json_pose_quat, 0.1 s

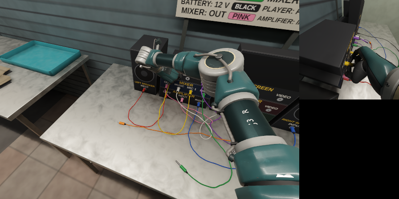R 701 -156 186, 47 -22 -86, -44 -90 -1, 3, tips 15 34 106, 18 59 109, 7 45 62, -10 43 56, -22 42 50. Base. Camera 132 -6 651, 67 -3 -74, -5 -100 0
{"arm": {"position": [0.701, -0.156, 0.186], "rotation": [0.056, 0.938, -0.221, 0.262], "gripper": 0.003, "thumb": [0.015, 0.034, 0.106], "index": [0.018, 0.059, 0.109], "middle": [0.007, 0.045, 0.062], "ring": [-0.010, 0.043, 0.056], "little": [-0.022, 0.042, 0.050]}, "base": [0.000, 0.000, 0.000]}

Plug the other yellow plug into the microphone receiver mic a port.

{"arm": {"position": [0.696, -0.155, 0.190], "rotation": [0.057, 0.938, -0.221, 0.261], "gripper": 0.006, "thumb": [0.015, 0.031, 0.106], "index": [0.018, 0.060, 0.109], "little": [-0.022, 0.042, 0.051]}}
